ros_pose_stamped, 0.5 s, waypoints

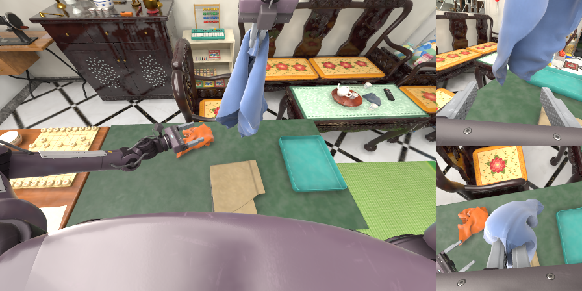R 578 -81 1367, 42 0 -91, 0 -100 0, 6. L 514 115 1039, 53 -84 -13, -85 -53 0, 87. Base. Head 2 58. Camera 125 4 1550, 53 2 -85, 4 -100 0
right_pose: {position: {x: 0.5777, y: -0.0808, z: 1.3666}, orientation: {x: 0.976, y: -0.002, z: 0.217, w: 0.002}}
right_gripper: {position: 0.0063}
left_pose: {position: {x: 0.5141, y: 0.1151, z: 1.0388}, orientation: {x: 0.660, y: -0.363, z: 0.576, w: 0.319}}
left_gripper: {position: 0.0869}
base: {forward: 0.0000, left: 0.0000, turn_left: 0.000}
head: {pan: 0.036, tilt: 1.005}

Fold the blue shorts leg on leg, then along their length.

right_pose: {position: {x: 0.5786, y: -0.0805, z: 1.3669}, orientation: {x: 0.976, y: -0.001, z: 0.218, w: 0.002}}
right_gripper: {position: 0.0058}
left_pose: {position: {x: 0.5538, y: 0.0648, z: 0.9686}, orientation: {x: 0.646, y: -0.382, z: 0.568, w: 0.340}}
left_gripper: {position: 0.0819}
